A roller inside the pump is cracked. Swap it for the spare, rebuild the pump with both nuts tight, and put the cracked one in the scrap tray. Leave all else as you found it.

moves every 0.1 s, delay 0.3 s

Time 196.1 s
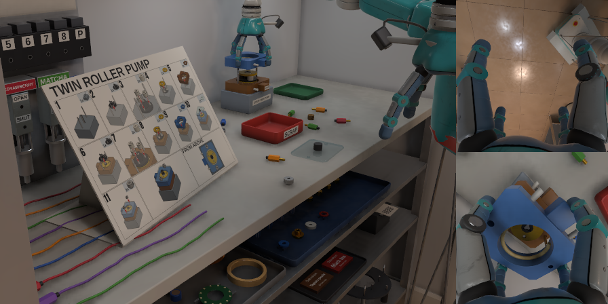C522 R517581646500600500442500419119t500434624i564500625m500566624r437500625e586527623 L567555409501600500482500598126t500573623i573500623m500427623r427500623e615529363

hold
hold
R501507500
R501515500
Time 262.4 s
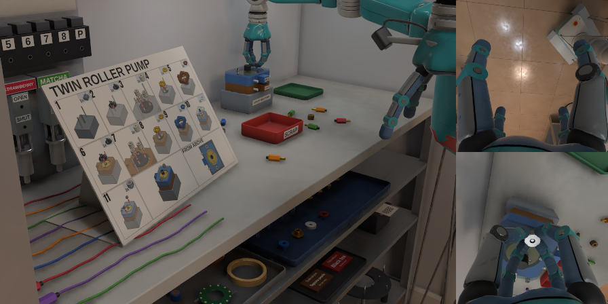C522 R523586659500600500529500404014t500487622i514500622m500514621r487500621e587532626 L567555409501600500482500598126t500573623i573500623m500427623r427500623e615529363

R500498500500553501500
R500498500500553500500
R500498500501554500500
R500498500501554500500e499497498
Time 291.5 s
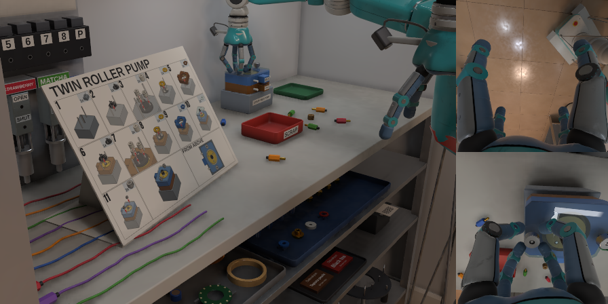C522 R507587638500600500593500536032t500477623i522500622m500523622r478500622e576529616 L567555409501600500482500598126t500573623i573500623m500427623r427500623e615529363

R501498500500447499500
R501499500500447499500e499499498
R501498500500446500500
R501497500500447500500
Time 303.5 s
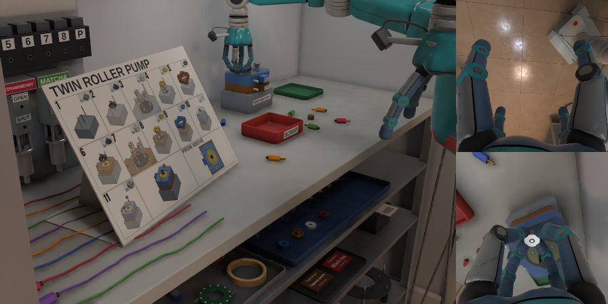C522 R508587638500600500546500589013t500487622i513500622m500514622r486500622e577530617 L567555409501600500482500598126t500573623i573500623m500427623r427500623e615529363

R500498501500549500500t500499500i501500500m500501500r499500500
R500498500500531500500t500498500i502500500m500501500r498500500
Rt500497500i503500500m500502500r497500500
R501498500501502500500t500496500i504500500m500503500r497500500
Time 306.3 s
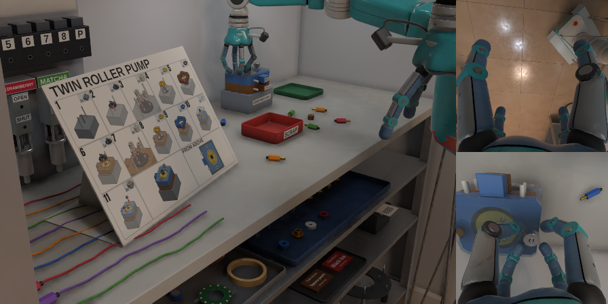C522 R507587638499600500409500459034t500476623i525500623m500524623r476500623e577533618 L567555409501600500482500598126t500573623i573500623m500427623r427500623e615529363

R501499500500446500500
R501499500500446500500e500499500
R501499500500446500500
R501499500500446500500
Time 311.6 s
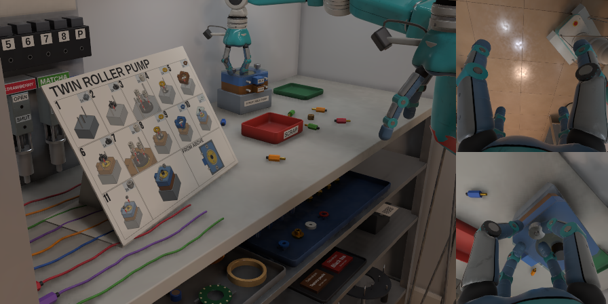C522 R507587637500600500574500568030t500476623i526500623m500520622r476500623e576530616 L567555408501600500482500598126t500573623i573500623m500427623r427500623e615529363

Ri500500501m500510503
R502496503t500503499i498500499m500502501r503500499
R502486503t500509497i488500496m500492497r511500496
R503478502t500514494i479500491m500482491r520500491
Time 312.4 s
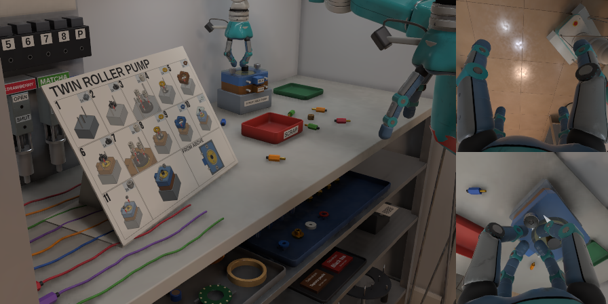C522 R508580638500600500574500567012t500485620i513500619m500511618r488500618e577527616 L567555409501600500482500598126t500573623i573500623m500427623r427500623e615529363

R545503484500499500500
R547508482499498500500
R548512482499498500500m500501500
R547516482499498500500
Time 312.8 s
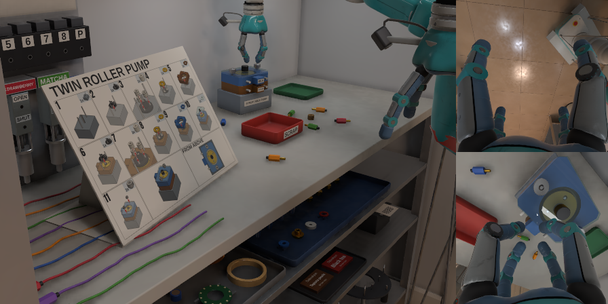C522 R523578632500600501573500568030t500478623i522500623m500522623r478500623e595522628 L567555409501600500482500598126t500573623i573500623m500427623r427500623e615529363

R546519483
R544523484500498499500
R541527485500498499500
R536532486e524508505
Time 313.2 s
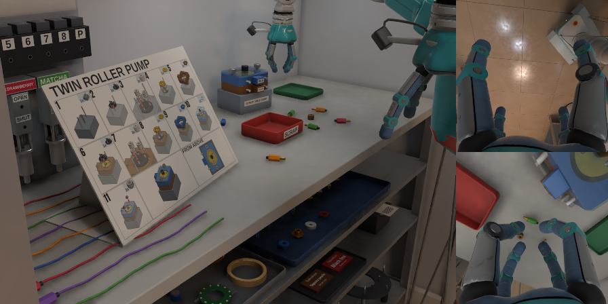C522 R543585624499600500571500570031t500478623i522500623m500523623r478500623e614524636 L567555409501600500482500598126t500573623i573500623m500427623r427500623e615529363

R529536489499499500500e518508504
R521534492
R512527496
R505518499
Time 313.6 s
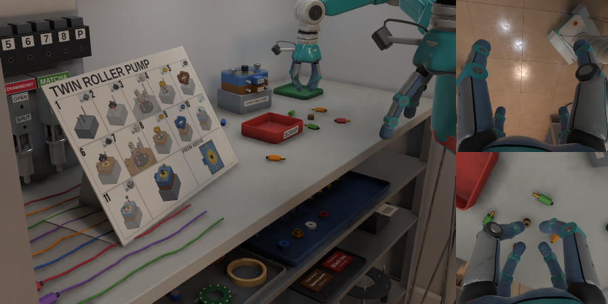C522 R559599618500600500570500571031t500478623i522500623m500523623r478500623e625527638 L567555409501600500482500598126t500573623i573500623m500427623r427500623e615529363

R501507500
hold
hold
R501504499
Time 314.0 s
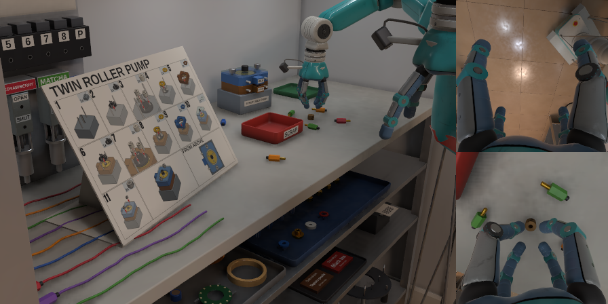C522 R562608617500600500570500572031t500478623i522500623m500523623r478500623e625527638 L567555409501600500482500598126t500573623i573500623m500427623r427500623e615529363

R501510499
R500514499
R500515500
R501513500
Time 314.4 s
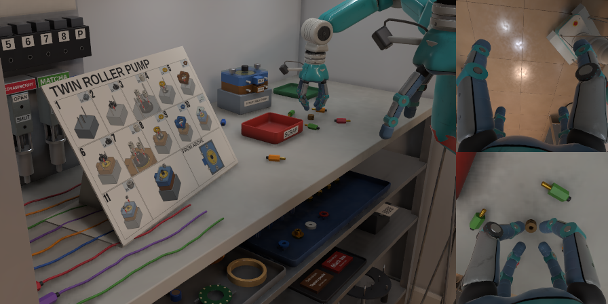C522 R562610617500600500570500572031t500478623i522500623m500523623r478500623e624527638 L567555409501600500482500598126t500573623i573500623m500427623r427500623e615529363

R501510500
R500505501500499500500
hold
R501499500
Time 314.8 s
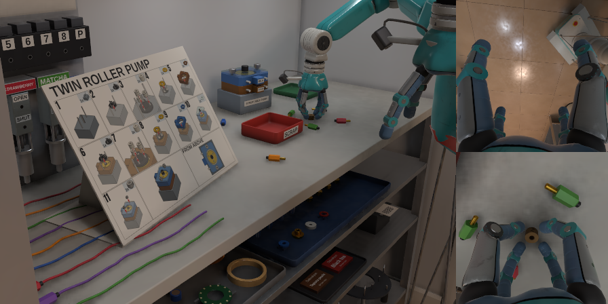C522 R562616617500600500570500572031t500478623i522500623m500523623r478500623e621527638 L567555409501600500482500598126t500573623i573500623m500427623r427500623e615529363

Rt500505500i496500500m500496500r504500500
Ri490500500m500495500r505500500
Rt500506500i495500500m500495500r505500500
Rt500506500i495500500m500495500r505500500
Ri496500500m500495500r505500500
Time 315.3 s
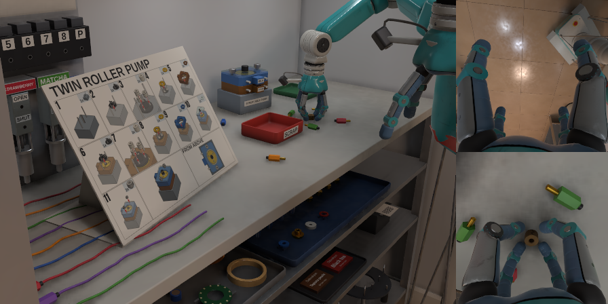C522 R561617617500600500569500572027t500480623i521500623m500521623r479500623e620527638 L567555409501600500482500598126t500573623i573500623m500427623r427500623e615529363

Rt500502499i497500499m500497499r503500499
Rt500505497i492500496m500492496r507500496
Rt500508496i488500494m500488494r512500494
hold
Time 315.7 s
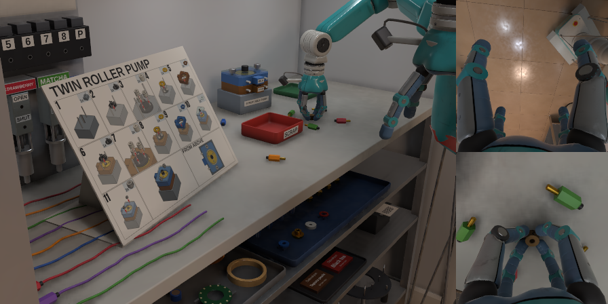C522 R562616617500600500569500572017t500486624i515500624m500516624r484500624e620527638 L567555409501600500482500598126t500573623i573500623m500427623r427500623e615529363

Ri490500495r510500495
hold
hold
R500490500
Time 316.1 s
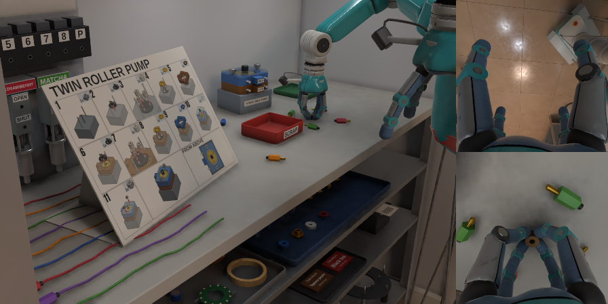C522 R562617617500600500569500572014t500488623i513500622m500515623r486500622e620527638 L567555409501600500482500598126t500573623i573500623m500427623r427500623e615529363

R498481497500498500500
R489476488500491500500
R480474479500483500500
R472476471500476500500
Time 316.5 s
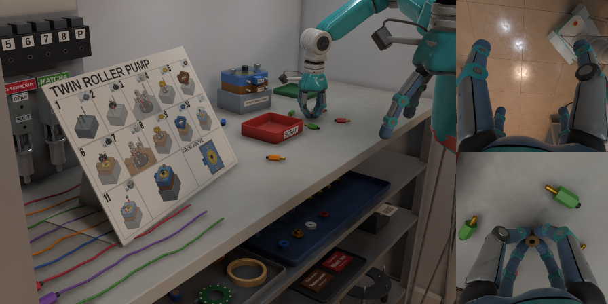C522 R561613616500600500568500573014t500488623i513500622m500515622r486500622e622527638 L567555409501600500482500598126t500573623i573500623m500427623r427500623e615529363

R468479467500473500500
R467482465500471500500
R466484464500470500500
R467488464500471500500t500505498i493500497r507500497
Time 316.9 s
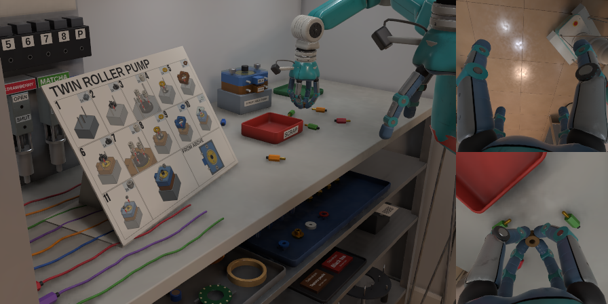C522 R550603605500600500541500591013t500488623i513500622m500514622r486500622e610524635 L567555409501600500482500598126t500573623i573500623m500427623r427500623e615529363

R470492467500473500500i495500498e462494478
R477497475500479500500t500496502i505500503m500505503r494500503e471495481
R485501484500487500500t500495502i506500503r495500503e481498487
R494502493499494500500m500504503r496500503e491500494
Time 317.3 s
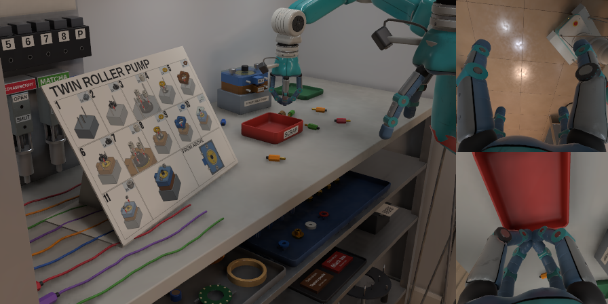C522 R536598590500600500499500600002t500492621i507500620m500508620r492500619e593522626 L567555409501600500482500598126t500573623i573500623m500427623r427500623e615529363

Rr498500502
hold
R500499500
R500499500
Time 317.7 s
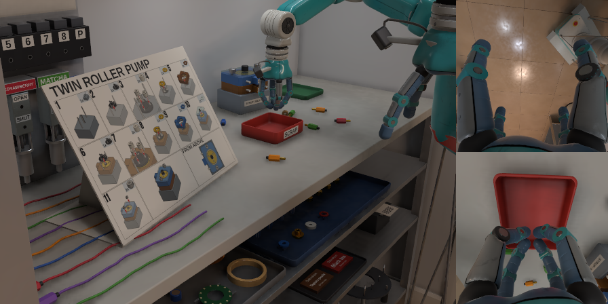C522 R531599585500600500486500599012t500488623i512500623m500513623r487500623e588521623 L567555409501600500482500598126t500573623i573500623m500427623r427500623e615529363

R501499502t500495500i505500500m500504500r496500500
R504502511t500489500i511500500m500510500r490500500
R508506521
R511508534t500494500
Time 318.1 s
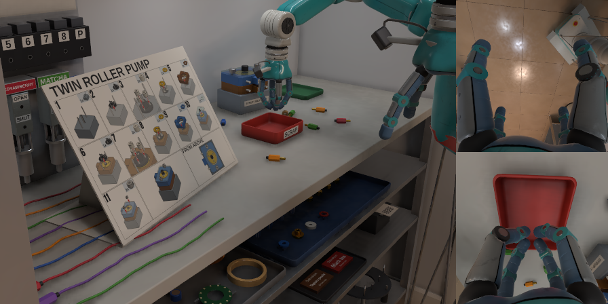C522 R531599586500600500486500599014t500486623i513500623m500513623r487500623e588521623 L567555409501600500482500598126t500573623i573500623m500427623r427500623e615529363

R514506545
R516503550
R517501551
R516500550501499500500
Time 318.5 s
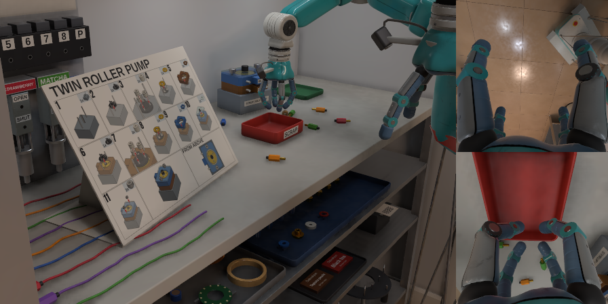C522 R535602599500600500486500599032t500477623i523500623m500522623r478500623e596523629 L567555409501600500482500598126t500573623i573500623m500427623r427500623e615529363

R514500546
R511502534
R508505523
R504504511
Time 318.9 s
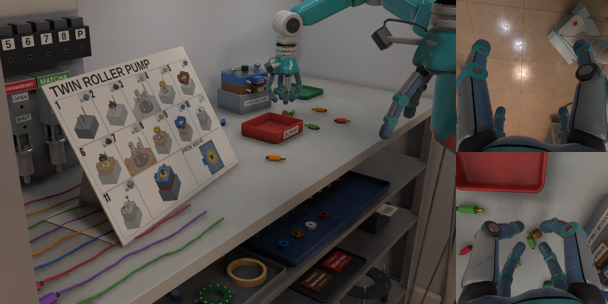C522 R542603621500600500485500599033t500477623i523500623m500523623r477500623e608525634 L567555409501600500482500598126t500573623i573500623m500427623r427500623e615529363

hold
hold
hold
hold
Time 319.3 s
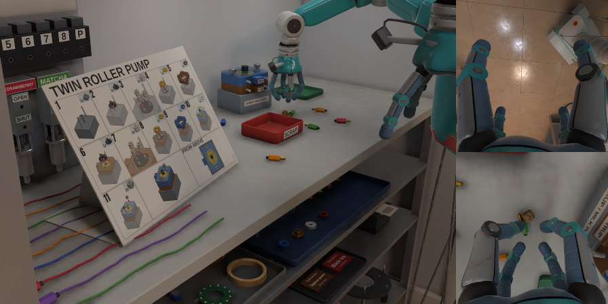C522 R544605627500600500486500599033t500477623i523500623m500523623r477500623e610525635 L567555409501600500482500598126t500573623i573500623m500427623r427500623e615529363

hold
R500499499
hold
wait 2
Rt500498501i504500502m500503501r496500501
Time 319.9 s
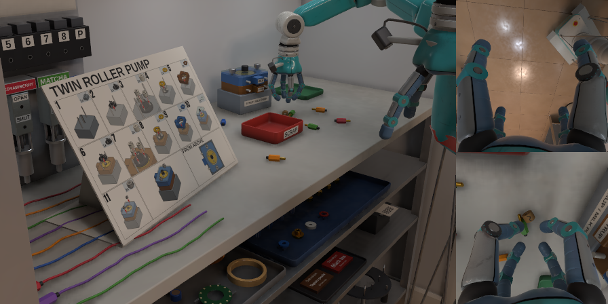C522 R544605627500600500486500599033t500477623i523500623m500523623r477500623e610525635 L567555409501600500482500598126t500573623i573500623m500427623r427500623e615529363

Rt500486504i518500504m500515503r485500503
Rt500469505i540500502m500532504r451500499
Rt500461501i560500490m500542500r442500492
Rt500467496i548500487m500536496r450500487
Rt500479495
Ri512500493m500510497r488500493
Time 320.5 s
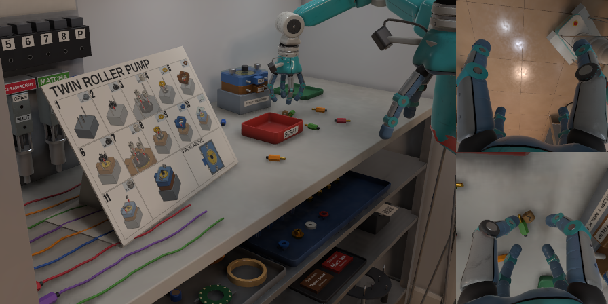C522 R544605627500600500486500599075t500455628i550500627m500544628r448500627e610525635 L567555409501600500482500598126t500573623i573500623m500427623r427500623e615529363

Ri510500493r493500495
Ri508500494
Rt500509500m500491500r494500495
R501499500500501500500t500512500i503500497m500488500
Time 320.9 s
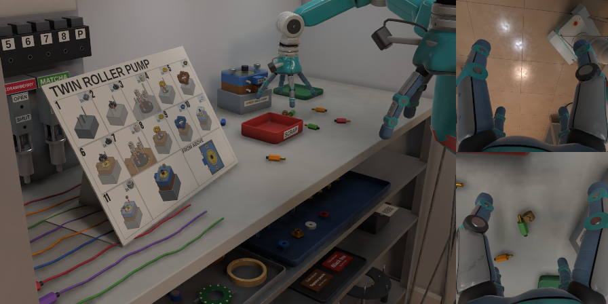C522 R544605627500600500486500599126t500428623i590500614m500572623r410500614e610525635 L567555409501600500482500598126t500573623i573500623m500427623r427500623e615529363

Rt500511500m500489500
Rt500508499m500490499
R500499499500501500500t500507500m500489500
R500500499t500506500m500489500
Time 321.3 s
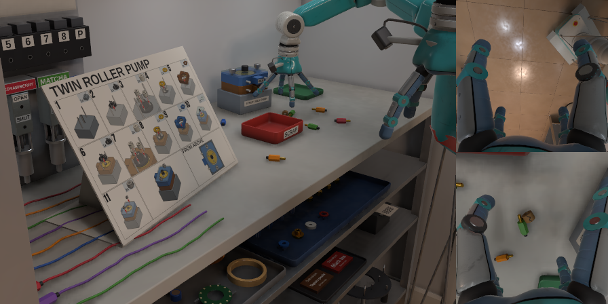C522 R544605627500600500486500599112t500437624i595500610m500563624r405500610e610525635 L567555409501600500482500598126t500573623i573500623m500427623r427500623e615529363

Rt500506500m500488500
R501500500t500506500m500489500
R501500499500501500500t500507500m500489500
R500500499t500508500m500488500
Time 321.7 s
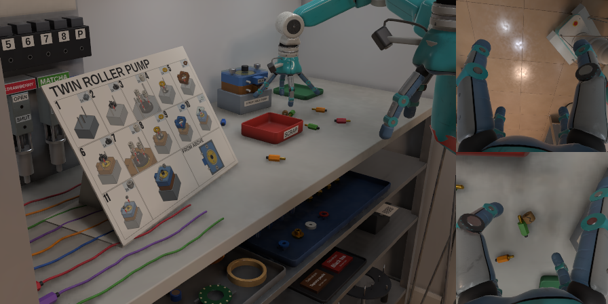C522 R544605626500600500487500599091t500445623i593500611m500551623r404500609e610525635 L567555409501600500482500598126t500573623i573500623m500427623r427500623e615529363

R500500499t500508500m500488500
R500500499t500507500m500487500
R501501499t500511500m500487500
R501501499500501500500t500512500m500494500
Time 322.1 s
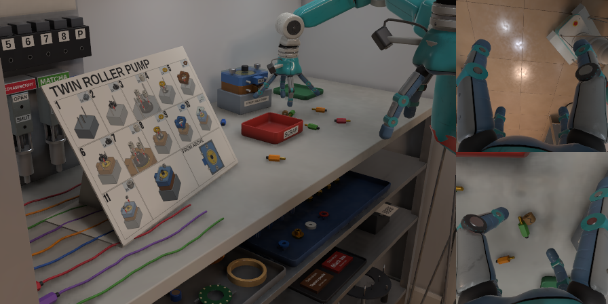C522 R543606626500600500488500599069t500454623i593500611m500537624r404500609e609525635 L567555409501600500482500598126t500573623i573500623m500427623r427500623e615529363

R500500498t500512500m500494500
R500500498t500513500
R500500499t500503499m500493498
R500501499500501500500t500505498i501500499m500489496r502500502
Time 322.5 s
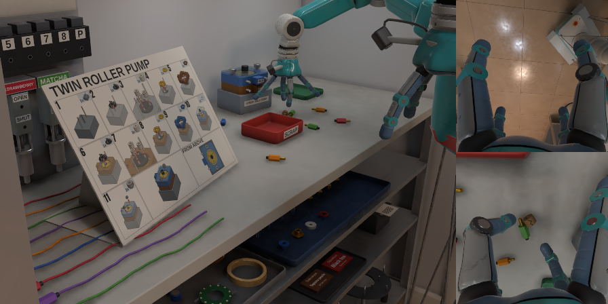C522 R543607625500600500489500599045t500467623i593500611m500525624r404500609e609526635 L567555409501600500482500598126t500573623i573500623m500427623r427500623e615529363

Rt500502499i503500497m500498499r500500499
R501500499t500506499i502500498m500496499r501500501
R501500499t500508498i499500500m500494497r503500502
R500501499500501500500t500501501i504500497m500505502r498500498
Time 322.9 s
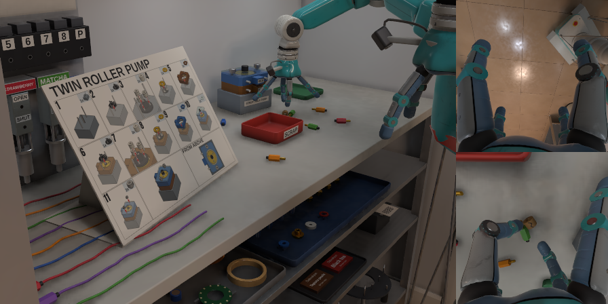C522 R543608625500600500490500599028t500475622i593500612m500517621r404500609e608526635 L567555409501600500482500598126t500573623i573500623m500427623r427500623e615529363

R500501498
Ri507500494m500507503
R500500499500501501500i503500497
R500500499i502500498
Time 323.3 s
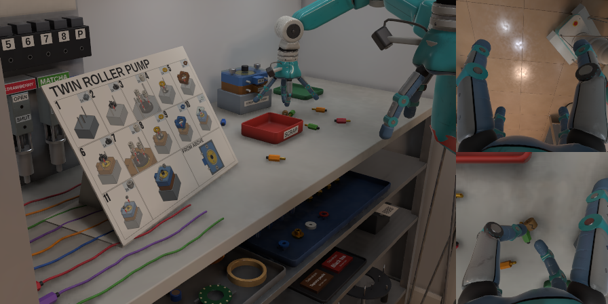C522 R543608624500600500491500600023t500481622i592500613m500517621r406500610e608526635 L567555409501600500482500598126t500573623i573500623m500427623r427500623e615529363

hold
R501500500
R501500500
R501500499500501500500
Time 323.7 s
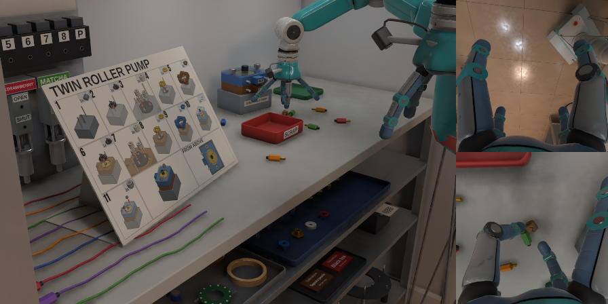C522 R543609624500600500492500600029t500479623i596500609m500521623r404500609e608526635 L567555409501600500482500598126t500573623i573500623m500427623r427500623e615529363

hold
hold
R500502500500503500500
R500507500500506500500
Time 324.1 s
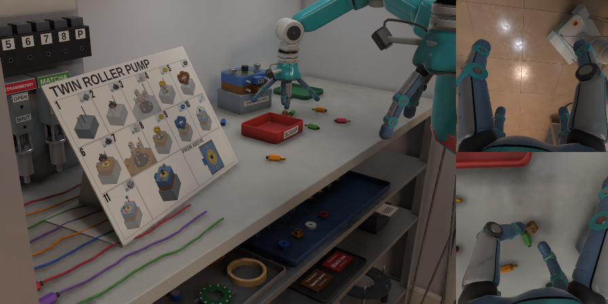C522 R543609623500600500493500600029t500479623i596500609m500521623r404500608e608526634 L567555409501600500482500598126t500573623i573500623m500427623r427500623e615529363

R501510501500508500500
R501510501500508500500
R501509500500505500500
R500507499
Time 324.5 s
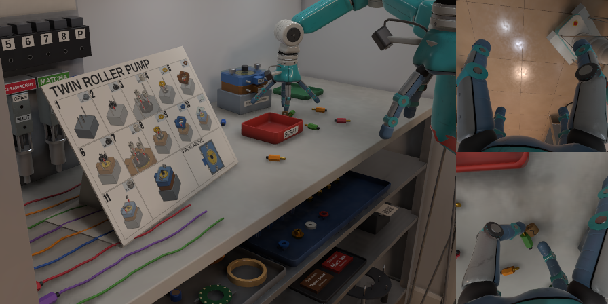C522 R543612623500600500499500600029t500479623i596500609m500521623r404500608e606526634 L567555409501600500482500598126t500573623i573500623m500427623r427500623e615529363

R500504500
hold
hold
R501499500
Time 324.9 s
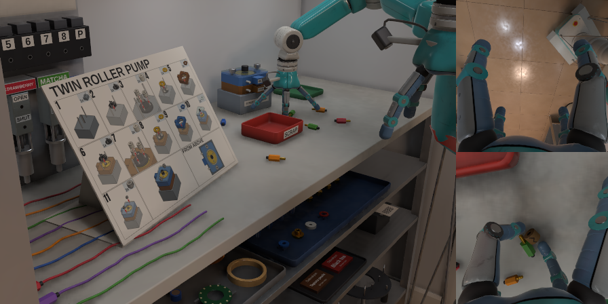C522 R543616623500600500505500600029t500479623i596500609m500521623r404500608e604527634 L567555409501600500482500598126t500573623i573500623m500427623r427500623e615529363

hold
Rt500505500m500495500
hold
R501499500t500505500m500494500
Rt500505500m500494500
Rt500505500m500494500
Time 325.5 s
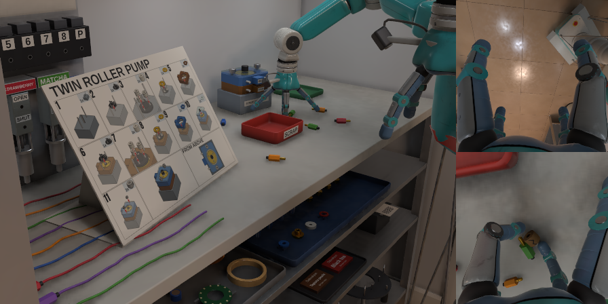C522 R543616623500600500505500600025t500481623i596500609m500519623r404500608e604527634 L567555409501600500482500598126t500573623i573500623m500427623r427500623e615529363

Rt500505500m500494500
Rt500505500m500494499
Rt500505500m500494499
Rt500503498m500495497r501500501
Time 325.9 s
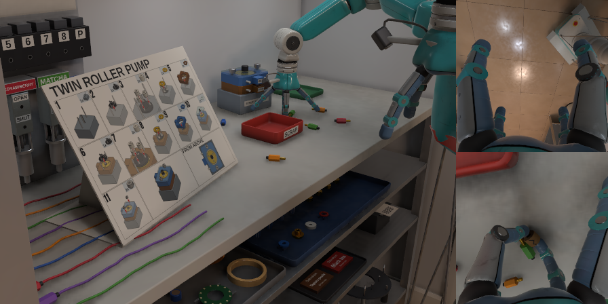C522 R543616623500600500505500600012t500487623i596500609m500513624r404500608e604527634 L567555409501600500482500598126t500573623i573500623m500427623r427500623e615529363

Rt500506496i495500504m500490494r505500504
hold
Rt500507496i495500504m500490495r505500504
Rt500505498i495500504m500493497r505500504
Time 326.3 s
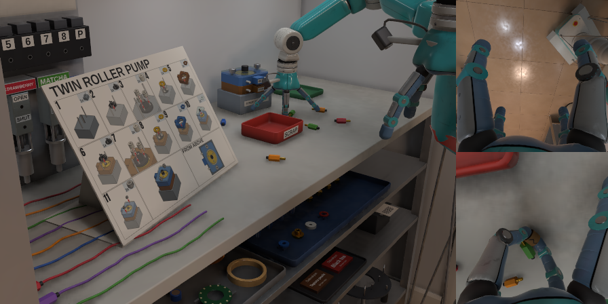C522 R543616623500600500505500600008t500489624i596500609m500511624r404500609e605527634 L567555409501600500482500598126t500573623i573500623m500427623r427500623e615529363

Ri495500504m500494498r505500504
Rt500504498i495500504r505500504
R501496500m500493497r503500502
R501492500i499500501r501500500
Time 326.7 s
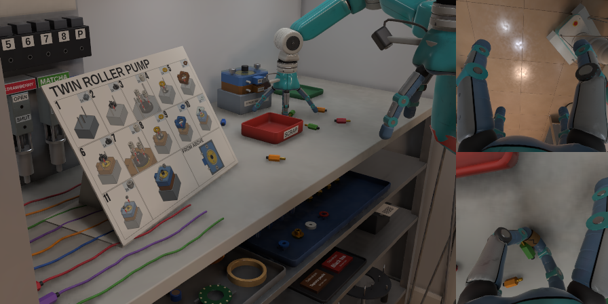C522 R543616623500600500505500600007t500489623i590500614m500510623r410500614e604527634 L567555409501600500482500598126t500573623i573500623m500427623r427500623e615529363

R501486498i501500499r499500499
R503480494i502500498r500500499
R503477489
R502479486500501500500i499500500
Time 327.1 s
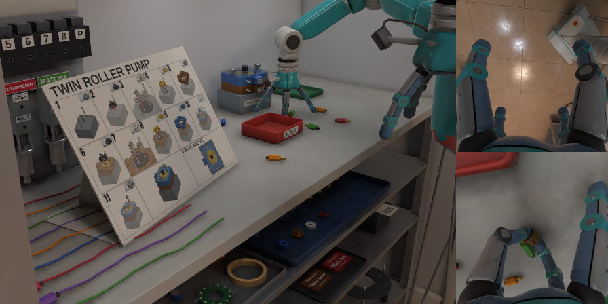C522 R543614623500600500505500600008t500489623i587500616m500510624r414500616e606527634 L567555409501600500482500598126t500573623i573500623m500427623r427500623e615529363

R499481483499504500500
R498484480500509500500
R496487478500512500500
R494489477500513500500
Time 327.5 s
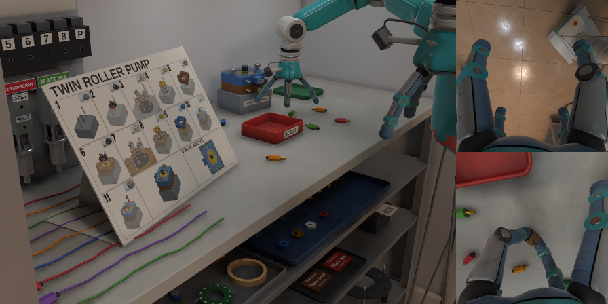C522 R544606618500600500506500600008t500489623i587500615m500510624r415500616e608525635 L567555409501600500482500598126t500573623i573500623m500427623r427500623e615529363

R492492475500514500500e486494493
R491494474500514500500
R490495473500513500500
R489498473500513500500
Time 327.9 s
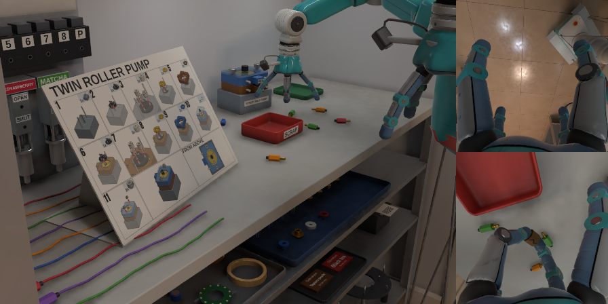C522 R541601609500600500524500597008t500489623i586500616m500510624r414500616e604524633 L567555409501600500482500598126t500573623i573500623m500427623r427500623e615529363

R488501474499514501500
R487503474499514501500
R487504475500513500500
R487506476500513500500
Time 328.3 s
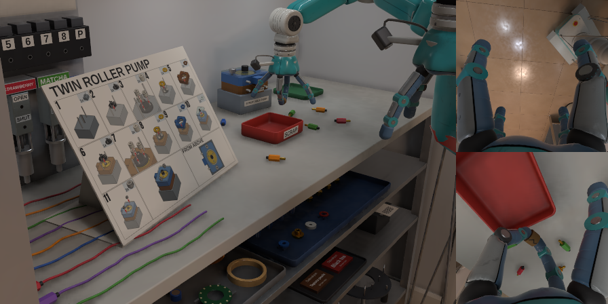C522 R536600597500600500543500590008t500489623i586500616m500510624r414500616e595522628 L567555409501600500482500598126t500573623i573500623m500427623r427500623e615529363

R490505482500511500500
R496502491
hold
hold
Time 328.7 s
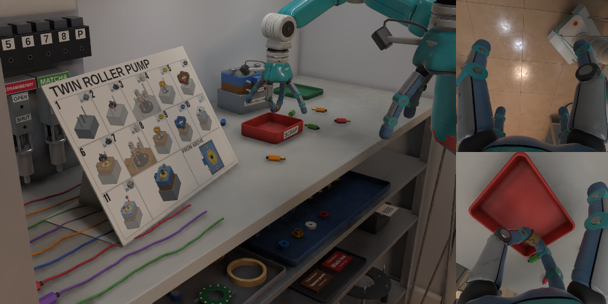C522 R531602586500600500560500580008t500489623i586500616m500510624r414500616e586522622 L567555409501600500482500598126t500573623i573500623m500427623r427500623e615529363

hold
R500499501
R500500501
R501508500
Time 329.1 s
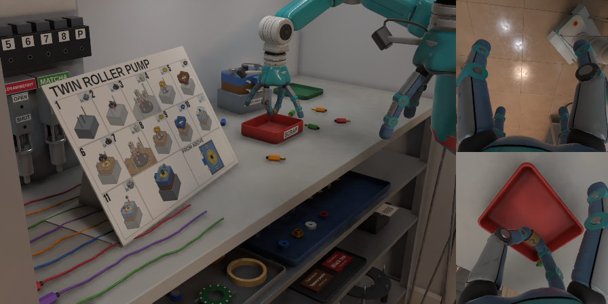C522 R530603585500600500562500578008t500489623i586500616m500510624r414500616e586522622 L567555409501600500482500598126t500573623i573500623m500427623r427500623e615529363

R501517500
R501521500e493504496
R501520500
R501516500
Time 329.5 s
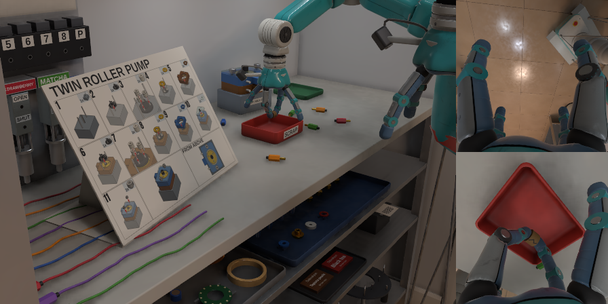C522 R530607585500600500562500578008t500489623i586500616m500510624r414500616e584524621 L567555409501600500482500598126t500573623i573500623m500427623r427500623e615529363

R501512501
hold
R501500500
hold
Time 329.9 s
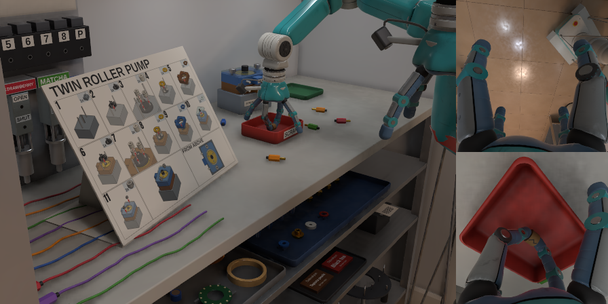C522 R530615585500600500562500578008t500489623i586500616m500510624r414500616e582526620 L567555409501600500482500598126t500573623i573500623m500427623r427500623e615529363

R501499500
Rt500503499m500495498r499500500
Rt500501499m500498499r499500500
Rt500499500m500501500r501500500
Rt500498500m500502500r501500500
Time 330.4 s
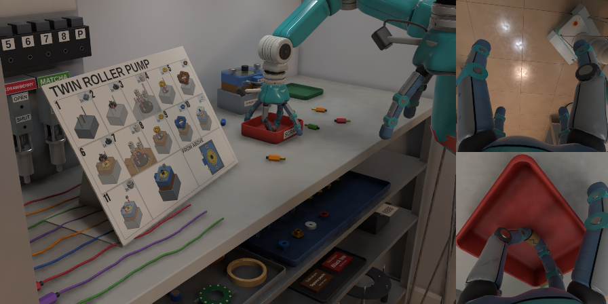C522 R530615585500600500562500578008t500489623i586500616m500510624r414500616e582526620 L567555409501600500482500598126t500573623i573500623m500427623r427500623e615529363

Rt500498500m500502500
Rm500502500
Rt500497500m500504500
Rt500497500i505500497m500505500r496500498
